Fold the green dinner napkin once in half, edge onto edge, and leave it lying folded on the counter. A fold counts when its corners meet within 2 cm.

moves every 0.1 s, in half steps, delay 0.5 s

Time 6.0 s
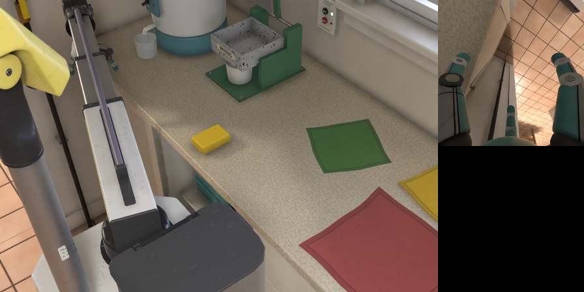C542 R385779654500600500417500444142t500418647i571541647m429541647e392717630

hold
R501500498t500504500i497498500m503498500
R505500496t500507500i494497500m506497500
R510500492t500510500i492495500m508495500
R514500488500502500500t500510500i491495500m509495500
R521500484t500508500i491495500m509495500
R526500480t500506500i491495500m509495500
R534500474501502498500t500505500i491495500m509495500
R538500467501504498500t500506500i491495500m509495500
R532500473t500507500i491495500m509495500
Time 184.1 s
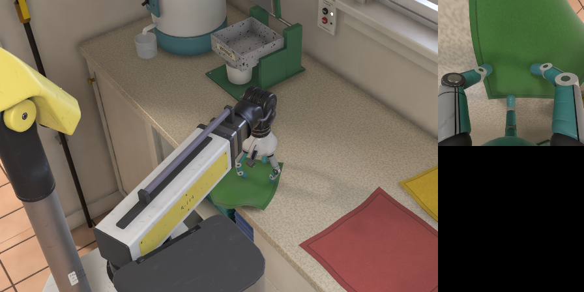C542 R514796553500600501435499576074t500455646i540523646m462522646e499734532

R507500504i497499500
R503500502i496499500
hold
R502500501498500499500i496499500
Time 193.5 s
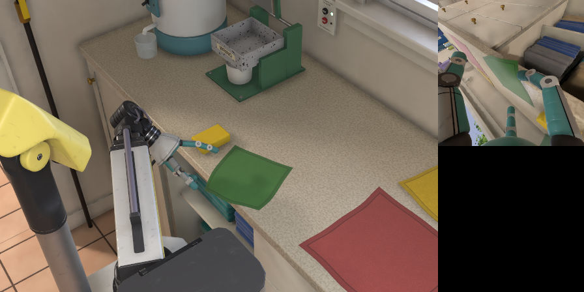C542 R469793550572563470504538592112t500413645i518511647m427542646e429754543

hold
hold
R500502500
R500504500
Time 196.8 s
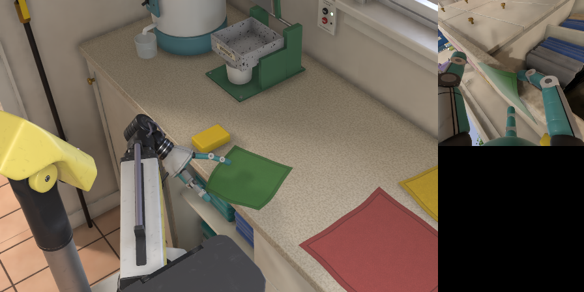C542 R478801546573561468507540591112t500413645i518511647m427542646e435764541

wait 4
R500496500
R500484500e501482498
R500468500e501468498
R500460500e501460498
R500466500e500466500
hold
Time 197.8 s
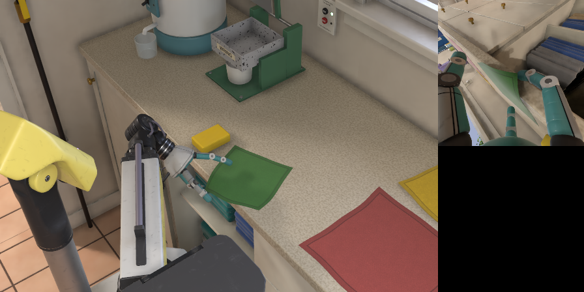C542 R478801546572561468507540592112t500413645i518511647m427542646e435764541

R500496500
hold
hold
hold
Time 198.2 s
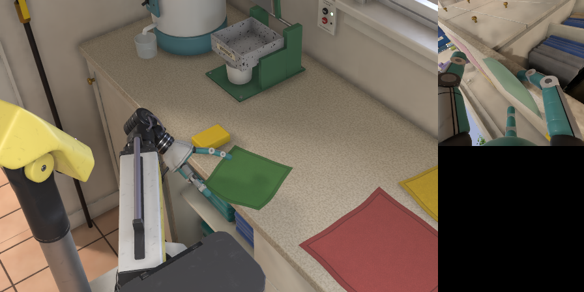C542 R478794546572561468507540592112t500413645i518511647m427542646e435757541

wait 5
Rt500507502m501499500
Rt500521507m512493505
Rt500523507m515491506
Rt500523505m515491505
Rt500518502m515491504
Rt500515500m514492502
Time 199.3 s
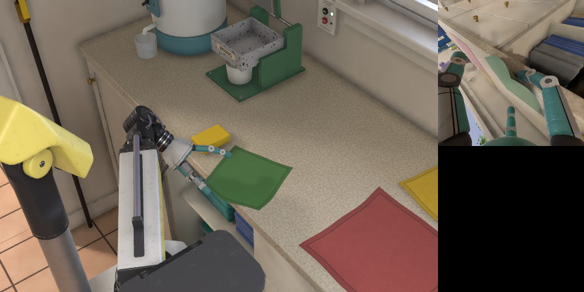C542 R478794546572561468507540592112t500413645i518511647m427542646e435756541

Rt500512499m512493501
Rt500511498m509495500
Rt500511497m507496499
Rt500510497m506497499
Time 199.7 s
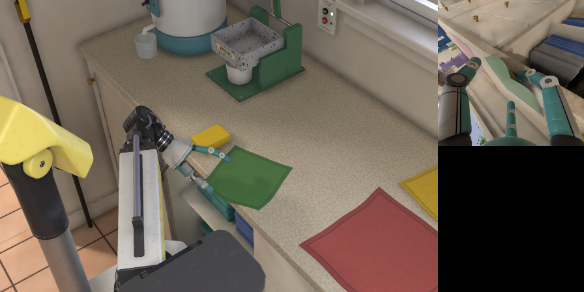C542 R478794546572561468507540592085t500437652i518511647m440534651e435756541

Rt500509496m505497499
Rm505497498
Rm505497498
R500500500499498502500m505497498
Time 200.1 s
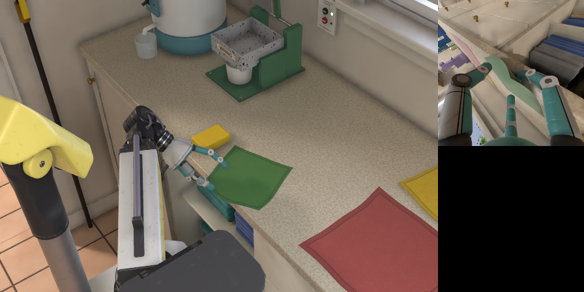C542 R478794546572561468507540592062t500455651i518511647m455526653e435756541

R502500501493494503500m505497498
R503500502487490506500m505497498
R501500505480484509500m504497498
R500500507475478511500m504498498
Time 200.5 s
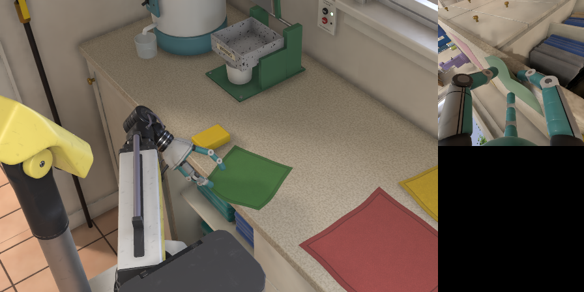C542 R478794546572561468507540592049t500467647i518511647m462522652e435756541

R501500505474476512500
R504500505477480512500
R502500504483486509500
R500500504490492506500
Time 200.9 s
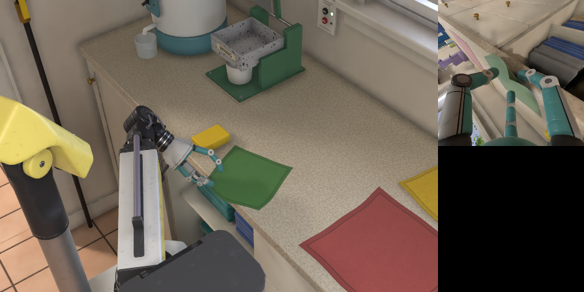C542 R478794546572561468502544590043t500468646i518511647m469518649e436756541

R499500502496496502500
hold
hold
hold
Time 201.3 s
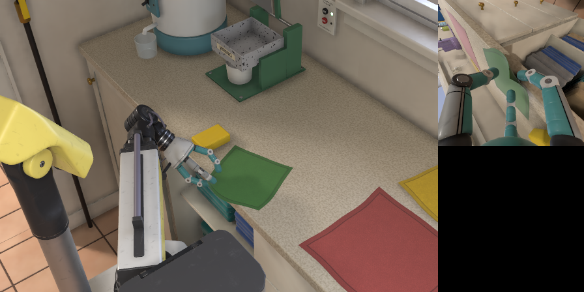C542 R479794548572562468484559579041t500468646i518511647m472516647e436756543

hold
hold
hold
hold
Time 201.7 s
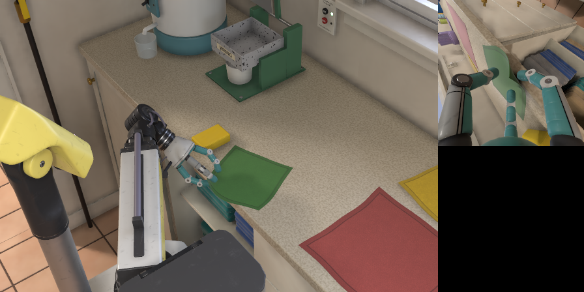C542 R479794548572562468481561577041t500468646i518511647m472516647e436756543

Rt500508500i494496500m506496500
Rt500507503i493496500m506496502
Rt500508503i493496500m506496502
Rt500509501m506497501
Rt500513499m508496500
Rt500513498m509495499
Rm509495498
Rm508495498
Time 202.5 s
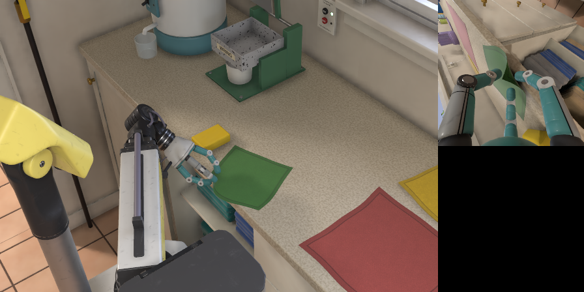C542 R479794548572562468481561577029t500474648i513508647m477513648e436756543

Rt500501499
hold
hold
hold
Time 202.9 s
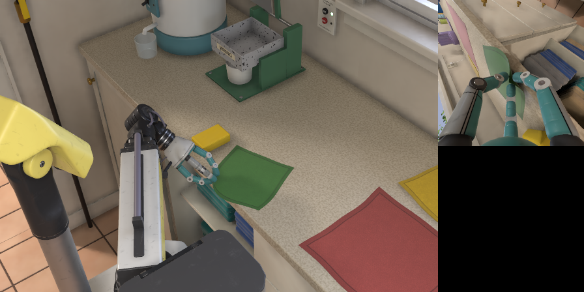C542 R479794548572562468481561577011t500488648i510506647m485509649e436756543

Rt500492499m494504500
hold
Rt500490500m494504500
Rt500487501m494503499
Rm493504499
Rm492504500
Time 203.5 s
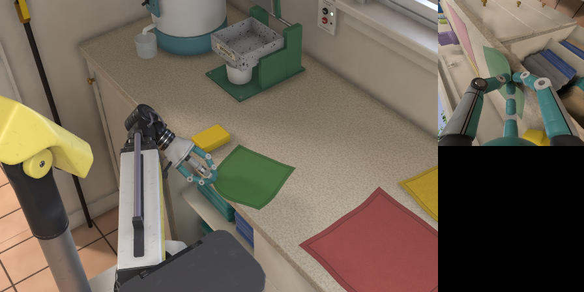C542 R479794548572562468481561577005t500490647i510506647m491505647e436756543

Rm492504501
Rm495503501
hold
hold
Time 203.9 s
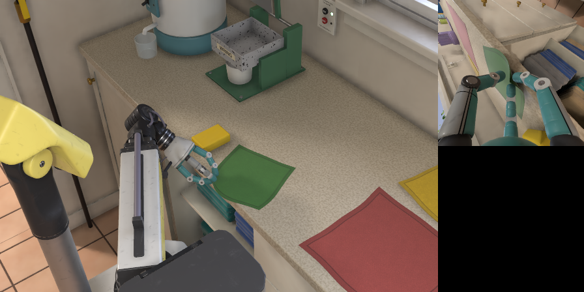C542 R479794548572562468481561577020t500475647i510506647m484509646e436756543

hold
hold
hold
hold
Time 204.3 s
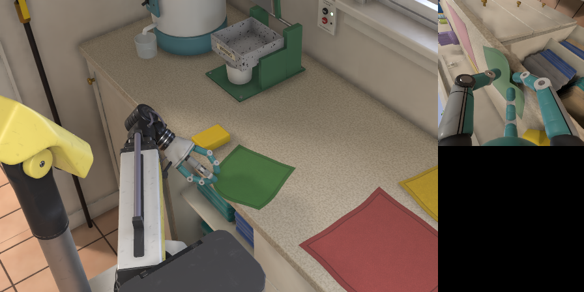C542 R479794548572562468481561577029t500471647i510506647m476513647e436756543

hold
R500498500497498501500
R501498503493494503500
R503500507490490506500
R504500509484486507500
R505500512482484508500
R505500512482484508500
R504500509487488506500
R502500504491492504500
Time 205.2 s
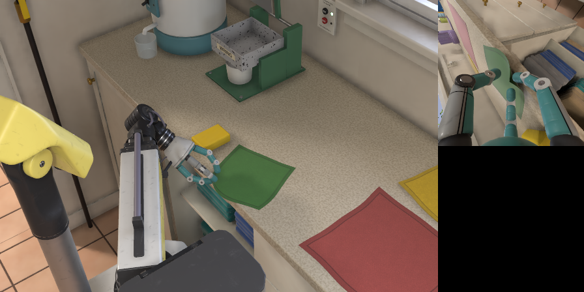C542 R479794548572561468480563575029t500471647i510506647m476514647e436756543

R502500501496496502500
hold
hold
hold
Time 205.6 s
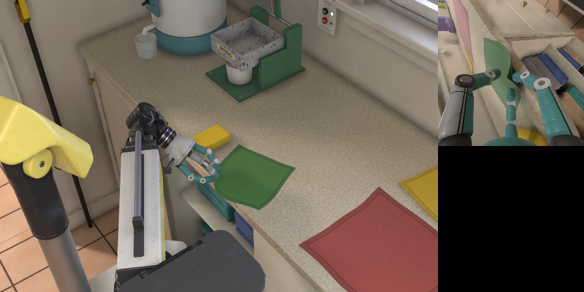C542 R480794550572562469469569565029t500471647i510506647m476514647e437756545

hold
hold
hold
hold
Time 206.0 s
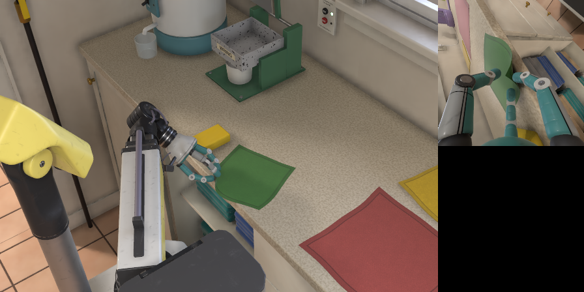C542 R480794551572562469465571561029t500471647i510506647m476514647e437756545

hold
R500500500503502499500
R498500499505504499500
R498500499508508498500
R498500496514512496500
R498502496520516493500
R499502495524520491500
R499504495527524490500
R498504492528524491500
R496504491528524491500
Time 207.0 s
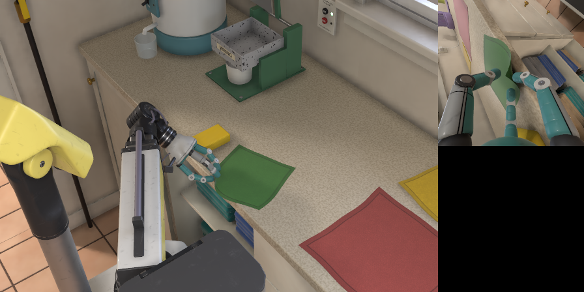C542 R480794551572562469468570564029t500471647i510506647m476514647e437756545

R496504491528524491500
R497504493528524491500
R497504493526524492500
R496504495523520493500
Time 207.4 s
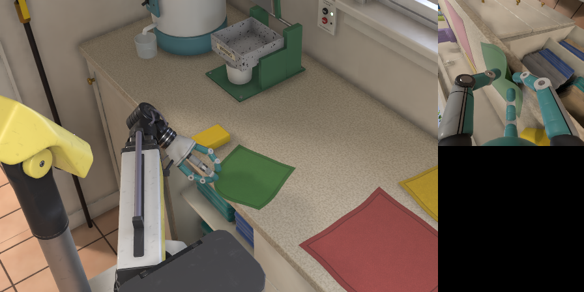C542 R479795550571563469481560578029t500471647i510506647m476514647e437756544

R497502498517516494500
R498500499512510495500
R500500500507506497500
R500500500
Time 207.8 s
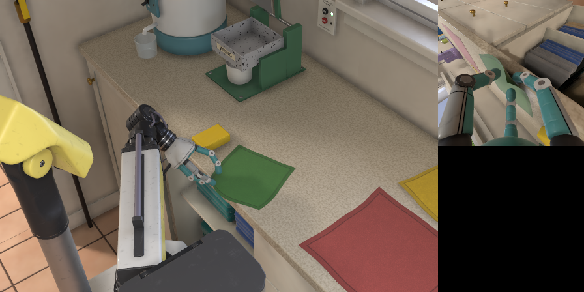C542 R479796548570564470499543590029t500471647i510506647m476514647e437756542

hold
hold
hold
hold
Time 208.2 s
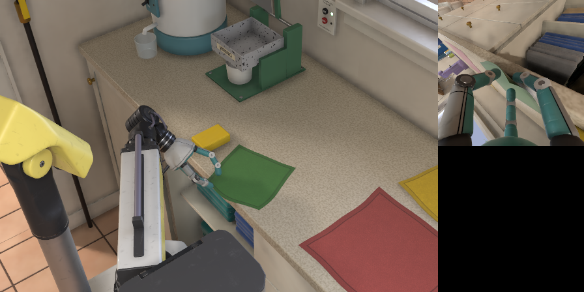C542 R478796548570565470512531594029t500471647i510506647m476514647e437756541

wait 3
Ri498499500m506496502
hold
Rm506496501
Rm507496500
Rm508496499
Rm509495499
Rm508495498
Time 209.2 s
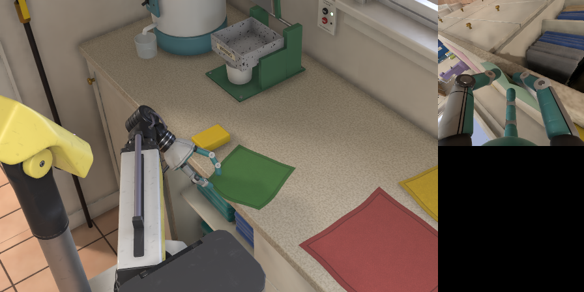C542 R478796548570565470513530595029t500471647i510506647m476514648e437756541

hold
hold
hold
Ri497498498m503499498
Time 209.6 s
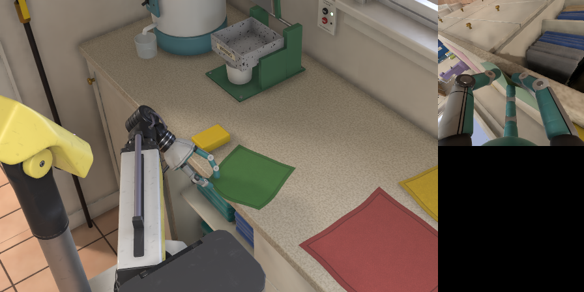C542 R478796548570565470513530595021t500471647i509505647m485509649e437756541

hold
hold
Ri497499499
hold
hold
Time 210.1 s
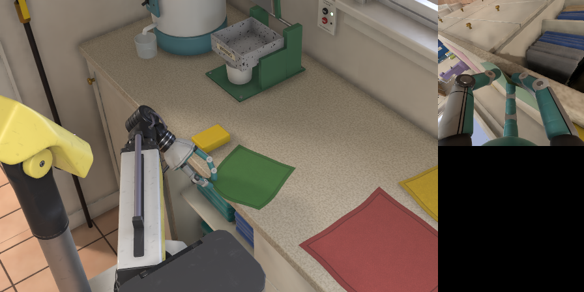C542 R478796548570565470513530595015t500472647i509505647m492504647e437756541

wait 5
R500490500e500490500
R500474500e500472500
R500456500e497460501
R500446500e497452501
R500448500e497452501
R500456500e501454498
R500474500e501470498
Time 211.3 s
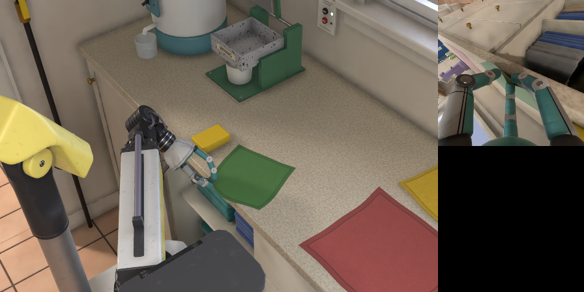C542 R478796548570565470513530595014t500472647i508504646m492503646e437756541

Re501490498
hold
hold
hold
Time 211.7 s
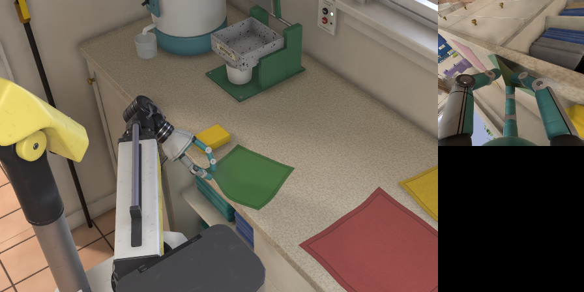C542 R478785548570565470513530595015t500472647i508504646m492503646e437744541

hold
hold
hold
hold
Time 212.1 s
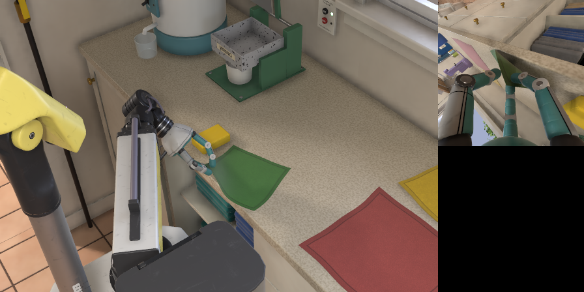C542 R478783548570565470513530595015t500472647i508504646m492503646e437743541

hold
R500500500499500502500
R500500500497498501500
R499498502495494501500
R499498502493492503500
R501498503491492504500
R502498504488490505500
R503496507485486505500
R503496507483482506500
R504496509480480507500
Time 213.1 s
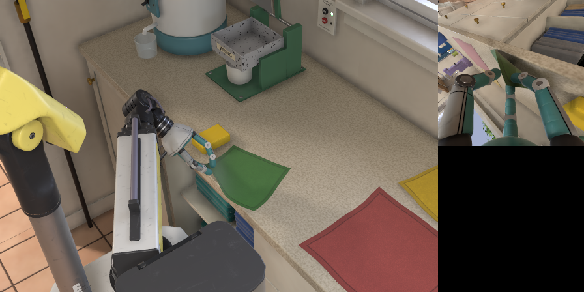C542 R478783548570565470511532594015t500472647i508504646m492503646e437743541

R503496511477480507500
R503496511475478506500
R505494512475478506500
R506494513474476505500
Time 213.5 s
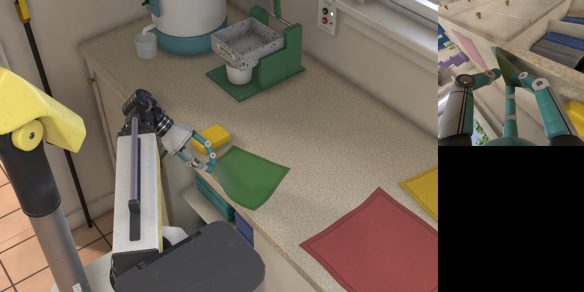C542 R478783548570564470503540592015t500472647i508504646m492503646e437743542

R507494516474476505500
R507494516474476505500
R507492516475478504500
R509492517475478504500
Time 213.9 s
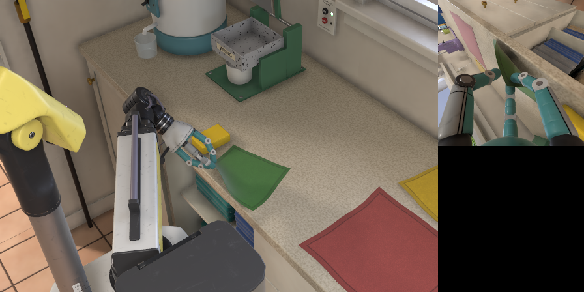C542 R479782550571563470488553584015t500472647i508504646m492503646e437743544

R511490521476478502500
R515488523476478502500
R516486524475476499500
R520482526476476497500
